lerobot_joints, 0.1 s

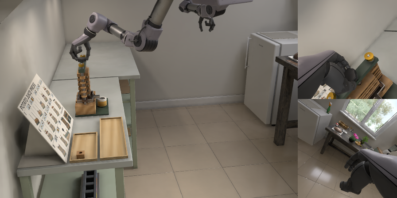R joints 44 13 47 -25 -109 112, 539 -491 330, 0 0 -100, -60 -80 0, 39, tips 14 20 124, 23 74 125, 5 73 126, -11 40 66, -27 38 59. L joints 20 11 83 -15 -76 45, 564 427 293, -1 0 -100, -69 -72 0, 37, tips 19 -20 124, 23 -73 125, 5 -71 124, -12 -42 56, -28 -39 52. Torso joints 710. Base. Camera -1038 1212 757, 74 -56 -37, -61 -79 -2
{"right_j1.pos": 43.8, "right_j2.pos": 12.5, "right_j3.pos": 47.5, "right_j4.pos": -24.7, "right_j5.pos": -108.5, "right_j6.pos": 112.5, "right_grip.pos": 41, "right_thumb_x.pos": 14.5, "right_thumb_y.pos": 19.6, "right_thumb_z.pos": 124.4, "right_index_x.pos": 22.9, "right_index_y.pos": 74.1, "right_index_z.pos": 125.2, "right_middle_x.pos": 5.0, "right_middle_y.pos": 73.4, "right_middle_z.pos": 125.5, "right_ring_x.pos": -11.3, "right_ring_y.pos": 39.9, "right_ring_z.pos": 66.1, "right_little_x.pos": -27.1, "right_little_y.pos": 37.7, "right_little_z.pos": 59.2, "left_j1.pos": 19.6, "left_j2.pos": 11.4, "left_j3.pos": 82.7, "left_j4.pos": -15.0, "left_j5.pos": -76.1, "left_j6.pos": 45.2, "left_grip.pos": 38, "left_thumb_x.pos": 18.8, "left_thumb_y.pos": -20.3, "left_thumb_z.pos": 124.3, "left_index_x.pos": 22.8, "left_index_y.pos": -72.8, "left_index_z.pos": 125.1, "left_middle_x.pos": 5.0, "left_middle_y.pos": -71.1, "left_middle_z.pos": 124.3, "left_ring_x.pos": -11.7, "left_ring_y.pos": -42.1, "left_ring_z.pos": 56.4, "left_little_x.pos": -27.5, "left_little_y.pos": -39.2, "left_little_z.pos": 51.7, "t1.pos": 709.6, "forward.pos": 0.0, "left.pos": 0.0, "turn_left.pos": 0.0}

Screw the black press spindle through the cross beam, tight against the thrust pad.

{"right_j1.pos": 44.0, "right_j2.pos": 12.6, "right_j3.pos": 47.1, "right_j4.pos": -24.8, "right_j5.pos": -108.4, "right_j6.pos": 112.5, "right_grip.pos": 41, "right_thumb_x.pos": 14.6, "right_thumb_y.pos": 19.5, "right_thumb_z.pos": 124.4, "right_index_x.pos": 22.7, "right_index_y.pos": 74.1, "right_index_z.pos": 125.2, "right_middle_x.pos": 5.0, "right_middle_y.pos": 73.5, "right_middle_z.pos": 125.6, "right_ring_x.pos": -11.3, "right_ring_y.pos": 39.9, "right_ring_z.pos": 66.2, "right_little_x.pos": -27.3, "right_little_y.pos": 37.6, "right_little_z.pos": 59.3, "left_j1.pos": 20.3, "left_j2.pos": 10.7, "left_j3.pos": 81.6, "left_j4.pos": -17.0, "left_j5.pos": -77.0, "left_j6.pos": 48.0, "left_grip.pos": 23, "left_thumb_x.pos": 15.8, "left_thumb_y.pos": -42.3, "left_thumb_z.pos": 119.3, "left_index_x.pos": 21.8, "left_index_y.pos": -62.4, "left_index_z.pos": 123.0, "left_middle_x.pos": 5.0, "left_middle_y.pos": -64.1, "left_middle_z.pos": 121.8, "left_ring_x.pos": -11.5, "left_ring_y.pos": -41.8, "left_ring_z.pos": 56.4, "left_little_x.pos": -27.3, "left_little_y.pos": -39.1, "left_little_z.pos": 51.7, "t1.pos": 709.6, "forward.pos": 0.1, "left.pos": -0.1, "turn_left.pos": 0.0}
